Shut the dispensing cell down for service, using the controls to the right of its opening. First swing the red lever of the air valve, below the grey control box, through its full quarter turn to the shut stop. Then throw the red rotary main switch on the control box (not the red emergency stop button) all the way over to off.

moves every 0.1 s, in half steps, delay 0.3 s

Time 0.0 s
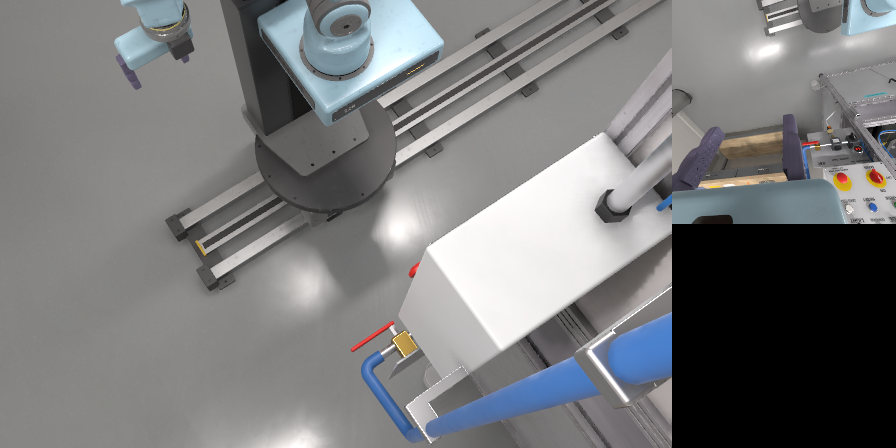C573 R440751394500600500583500556072e487716459

hold
R506506495499502496500
R514518485498506491500
R523532472497512484500
R535544461497518476500
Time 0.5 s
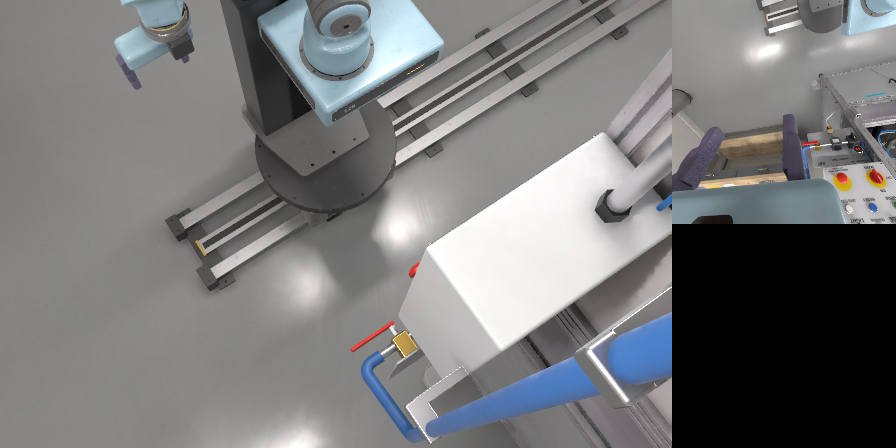C573 R440751394501600500583499556072e487716458

R540552454496520471500
R541556453493520471500
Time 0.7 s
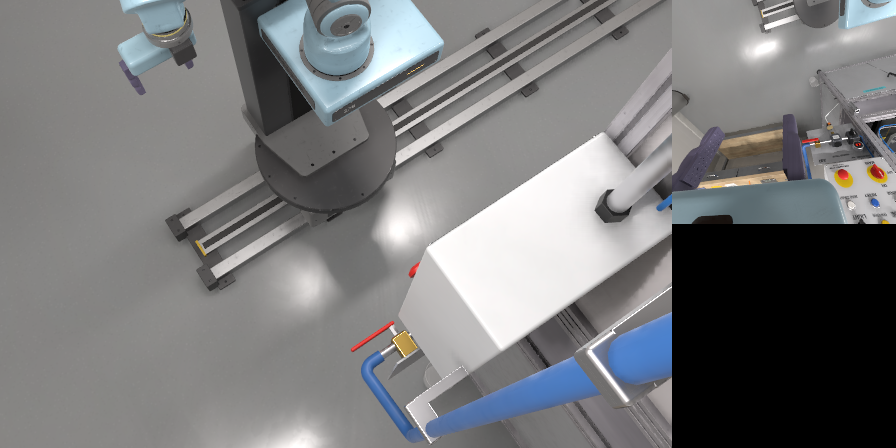C573 R443755391507600498585495552072e485717458

R543556452493522471500
R541552450495522470500
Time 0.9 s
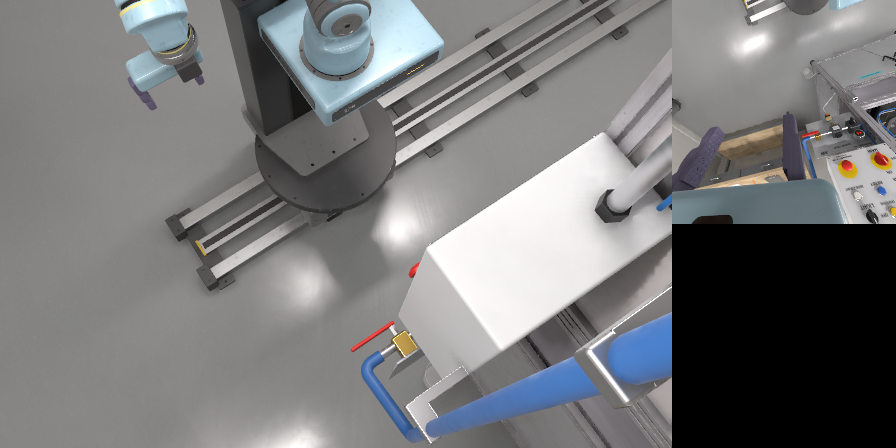C573 R447760386518598496588486546072e482717456

R543552449495522470500
R543550452493522471496
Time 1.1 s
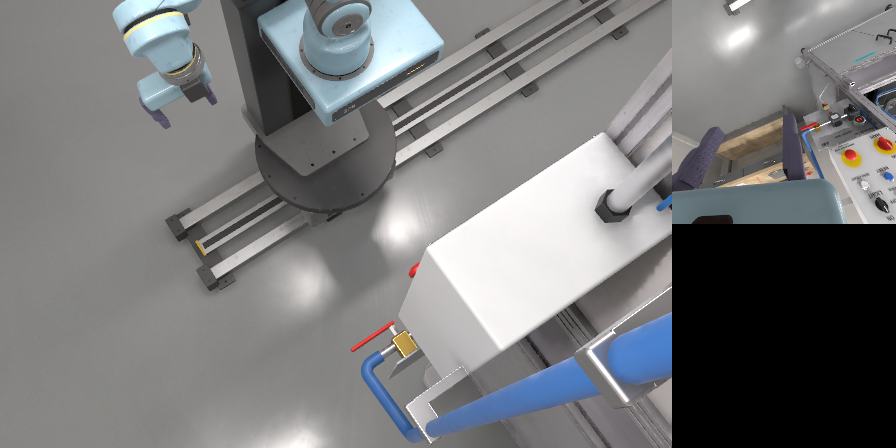C573 R452767380528596492589477539072e480718454

R544548450493522471500
R543548449493522471491
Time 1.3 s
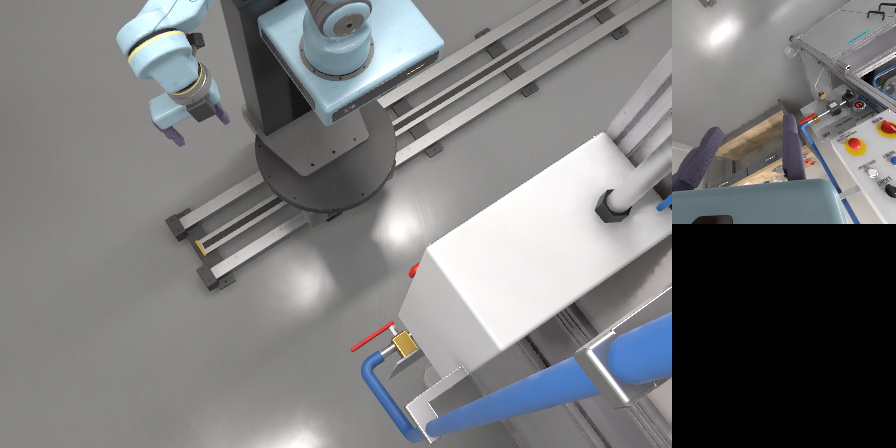C573 R457772375538592488589468532072e477719452

R543550449493520471500e467512481
R541548450493520471492
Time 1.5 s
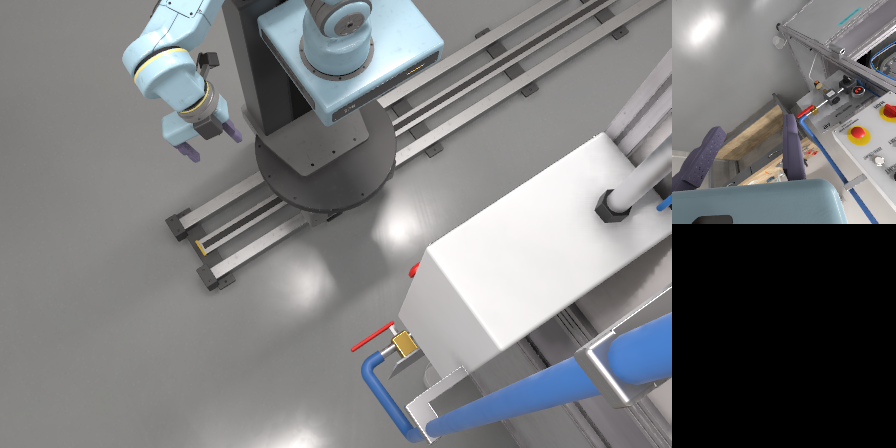C573 R462778369547587482587458525068e474720450

R540550449493522468500
R541550447493522471492
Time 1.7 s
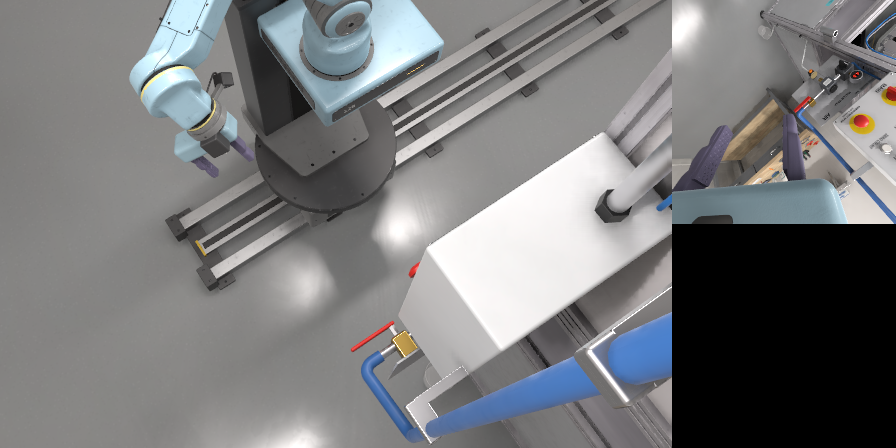C573 R467783364554581477584449520061e471721447

R541552447493522471500
R541550447493522471492
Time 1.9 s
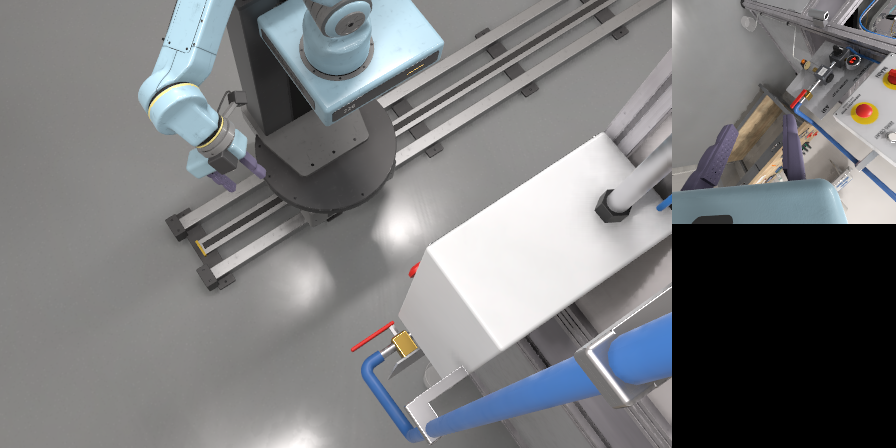C573 R471789358561573471579440515054e467723444

R539550447495522470500
R537548446495524470500
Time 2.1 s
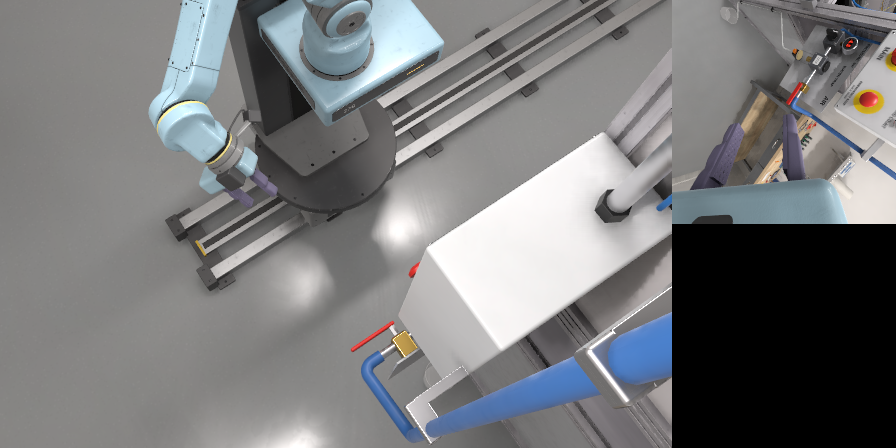C573 R476794352566566464573432510047e463725441

R537544446493522471500
R540544446493522471500
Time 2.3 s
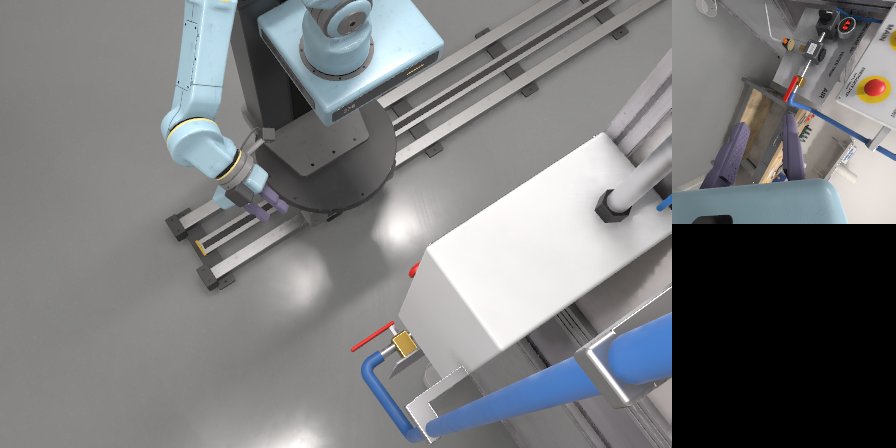C573 R480800346570557457565424505040e459729436

R540542446493522471500
R540540446493522471503
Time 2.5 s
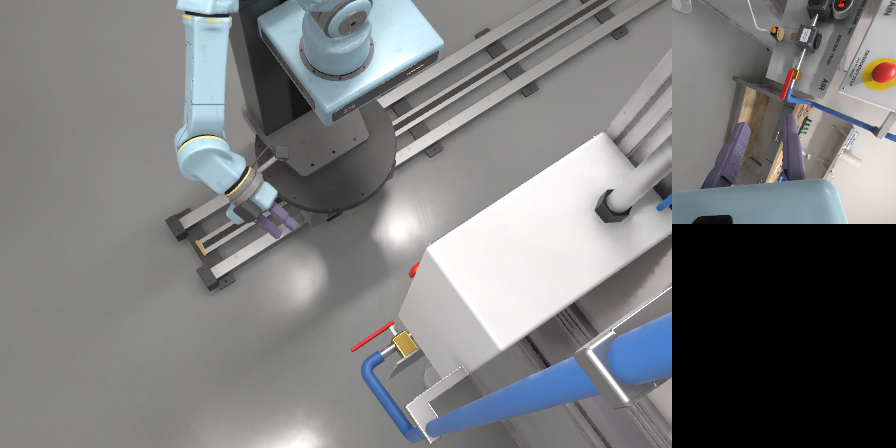C573 R485805340572548450556417502040e454733431

R540536443493522471503
R540534443493522471497
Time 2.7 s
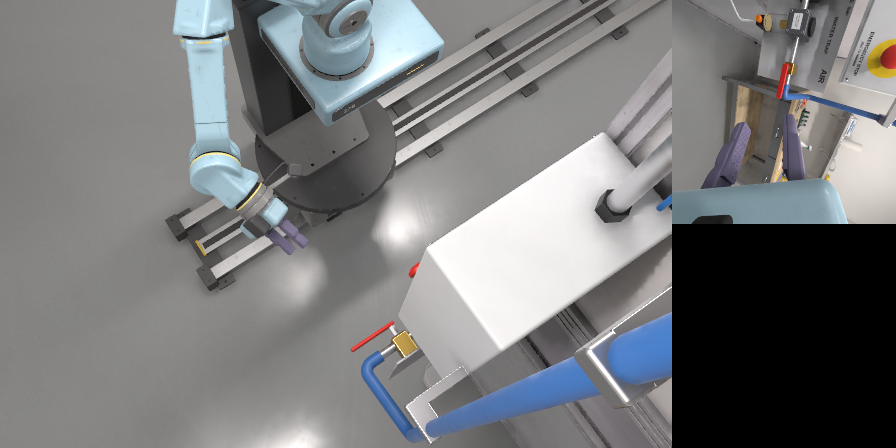C573 R489810334573538443546411499040e450738426

R542534442493522471500e467574441
R542534439493522471500
